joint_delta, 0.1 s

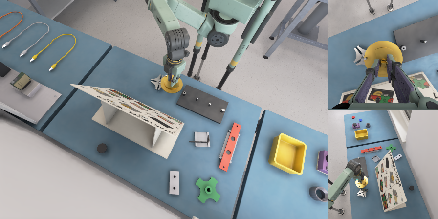R joints 73 110 -67 120 -62 99 -117, 594 -48 104, 0 -1 -100, 18 98 -1, 19. Torso joints 577. Base. Camera 991 175 776, -34 -22 -92, -58 81 2

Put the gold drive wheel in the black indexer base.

R451492508521502499510481 T503 B500500500
